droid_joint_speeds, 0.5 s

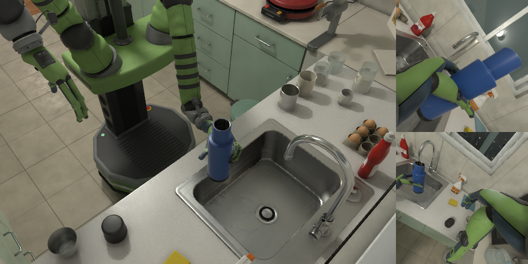R joints 19 -6 -1 98 -2 48 -28, 516 -479 438, 0 0 -100, 100 5 0, 118, tips 15 -26 141, 23 109 144, 6 110 144. L joints -43 72 -21 93 25 -63 80, 768 -175 183, 66 -75 -2, -75 -66 -3, 77, tips 15 4 146, 22 -87 144, 5 -87 144. Torso joints 497. Camera 1202 -651 1046, -48 44 -76, 67 74 1

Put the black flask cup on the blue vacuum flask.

[0.09, 0.39, -0.08, -0.22, 0.38, -0.01, -0.66, 0.01, 0.001, 0.002, 0.000, 0.000, -0.004, 0.000, 0.000, -0.003, 0.000, -0.12, 0.09, 0.10, -0.09, -0.01, 0.01, -0.03, 0.48, -0.002, 0.001, -0.001, 0.000, 0.000, 0.000, 0.000, 0.000, 0.000, 0.000]
